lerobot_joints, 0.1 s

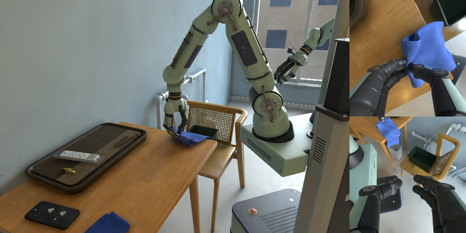R joints -11 -8 -5 141 14 46 -13, 361 -94 974, 12 61 -78, 97 -23 -3, 26, tips 0 -25 176, 15 23 178, -15 24 178. L joints 67 2 12 130 -30 39 55, 258 550 815, 0 -1 -100, 26 -97 1, 0, tips 0 11 175, 15 -10 177, -15 -10 177. Torso joints 400. Camera -782 872 1384, 87 -26 -41, -30 -95 -4
{"right_j1.pos": -10.9, "right_j2.pos": -7.5, "right_j3.pos": -4.9, "right_j4.pos": 141.3, "right_j5.pos": 14.1, "right_j6.pos": 46.4, "right_j7.pos": -12.6, "right_grip.pos": 17, "right_thumb_x.pos": 0.0, "right_thumb_y.pos": -25.2, "right_thumb_z.pos": 176.5, "right_index_x.pos": 15.2, "right_index_y.pos": 23.4, "right_index_z.pos": 177.8, "right_middle_x.pos": -15.2, "right_middle_y.pos": 23.7, "right_middle_z.pos": 178.3, "left_j1.pos": 66.7, "left_j2.pos": 1.9, "left_j3.pos": 12.1, "left_j4.pos": 129.8, "left_j5.pos": -30.4, "left_j6.pos": 39.4, "left_j7.pos": 55.4, "left_grip.pos": 0, "left_thumb_x.pos": 0.0, "left_thumb_y.pos": 10.7, "left_thumb_z.pos": 174.8, "left_index_x.pos": 15.2, "left_index_y.pos": -10.0, "left_index_z.pos": 177.1, "left_middle_x.pos": -15.2, "left_middle_y.pos": -10.3, "left_middle_z.pos": 177.1, "t1.pos": 399.5}

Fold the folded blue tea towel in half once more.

{"right_j1.pos": -10.9, "right_j2.pos": -7.5, "right_j3.pos": -4.8, "right_j4.pos": 141.3, "right_j5.pos": 14.0, "right_j6.pos": 46.3, "right_j7.pos": -12.4, "right_grip.pos": 17, "right_thumb_x.pos": 0.0, "right_thumb_y.pos": -25.1, "right_thumb_z.pos": 176.5, "right_index_x.pos": 15.2, "right_index_y.pos": 23.5, "right_index_z.pos": 177.7, "right_middle_x.pos": -15.2, "right_middle_y.pos": 24.0, "right_middle_z.pos": 178.4, "left_j1.pos": 69.2, "left_j2.pos": 5.1, "left_j3.pos": 9.4, "left_j4.pos": 124.6, "left_j5.pos": -28.9, "left_j6.pos": 40.0, "left_j7.pos": 48.5, "left_grip.pos": 0, "left_thumb_x.pos": 0.0, "left_thumb_y.pos": 4.8, "left_thumb_z.pos": 172.2, "left_index_x.pos": 15.2, "left_index_y.pos": -5.1, "left_index_z.pos": 175.2, "left_middle_x.pos": -15.2, "left_middle_y.pos": -6.9, "left_middle_z.pos": 175.7, "t1.pos": 399.5}
